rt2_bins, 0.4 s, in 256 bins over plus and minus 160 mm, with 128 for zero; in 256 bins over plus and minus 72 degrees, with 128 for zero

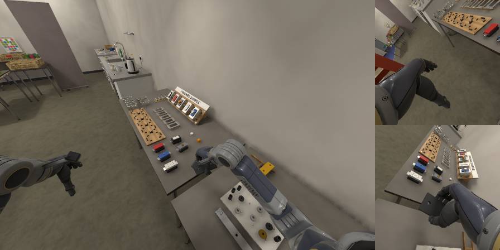R 457 -98 173, 0 0 -100, 94 33 0, 50, tips 15 13 124, 21 78 125, 4 78 125, -12 78 121, -28 73 109. L 391 391 244, 0 0 -100, -92 -39 0, 96, tips 15 12 123, 21 -106 124, 4 -106 125, -13 -107 122, -28 -104 102. Base. Camera 119 -5 678, 79 -5 -61, -7 -100 0

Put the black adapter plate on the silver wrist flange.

0 128 128 128 128 128 128 160 128 126 129 128 129 128 128 128 128 128 128 128 128 128 128 128 128 128 128 128 128 0 128 128 128 128 128 128 128 128 128 128 128 128 128 128 128 127 128 126
